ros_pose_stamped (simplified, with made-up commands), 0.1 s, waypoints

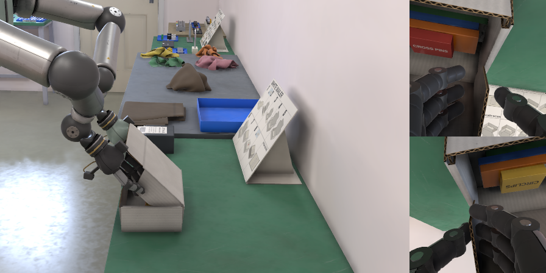R 503 -113 132, 71 -4 -71, 9 100 4, 0, tips 0 -11 144, 23 0 145, 0 4 145, -23 5 146. L 507 114 126, 69 3 -72, -9 99 -5, 33, tips 0 28 145, 23 -23 147, 0 -23 146, -23 -22 146. Base. Camera 567 -1405 758, 8 93 -35, 100 -7 4
right_pose: {position: {x: 0.5031, y: -0.1133, z: 0.1319}, orientation: {x: 0.047, y: 0.923, z: 0.000, w: 0.383}}
right_gripper: {position: 0.0000}
right_thumb: {thumb_x: 0.0000, thumb_y: -0.0114, thumb_z: 0.1439}
right_index: {index_x: 0.0230, index_y: 0.0004, index_z: 0.1454}
right_middle: {middle_x: 0.0000, middle_y: 0.0038, middle_z: 0.1447}
right_ring: {ring_x: -0.0230, ring_y: 0.0051, ring_z: 0.1458}
left_pose: {position: {x: 0.5072, y: 0.1137, z: 0.1263}, orientation: {x: -0.051, y: 0.927, z: -0.006, w: 0.373}}
left_gripper: {position: 0.0326}
left_thumb: {thumb_x: 0.0000, thumb_y: 0.0278, thumb_z: 0.1447}
left_index: {index_x: 0.0230, index_y: -0.0225, index_z: 0.1468}
left_middle: {middle_x: 0.0000, middle_y: -0.0225, middle_z: 0.1465}
left_ring: {ring_x: -0.0230, ring_y: -0.0221, ring_z: 0.1464}
base: {forward: 0.0000, left: 0.0000, turn_left: 0.000}

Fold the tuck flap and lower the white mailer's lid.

right_pose: {position: {x: 0.5051, y: -0.1161, z: 0.1290}, orientation: {x: 0.052, y: 0.925, z: -0.002, w: 0.377}}
right_thumb: {thumb_x: 0.0000, thumb_y: 0.0105, thumb_z: 0.1322}
right_index: {index_x: 0.0230, index_y: -0.0076, index_z: 0.1414}
right_middle: {middle_x: 0.0000, middle_y: -0.0052, middle_z: 0.1401}
right_ring: {ring_x: -0.0230, ring_y: -0.0125, ring_z: 0.1376}
left_pose: {position: {x: 0.5074, y: 0.1135, z: 0.1263}, orientation: {x: -0.050, y: 0.927, z: -0.006, w: 0.372}}
left_gripper: {position: 0.0360}
left_thumb: {thumb_x: 0.0000, thumb_y: 0.0273, thumb_z: 0.1443}
left_index: {index_x: 0.0230, index_y: -0.0245, index_z: 0.1469}
left_middle: {middle_x: 0.0000, middle_y: -0.0253, middle_z: 0.1470}
left_ring: {ring_x: -0.0230, ring_y: -0.0247, ring_z: 0.1465}
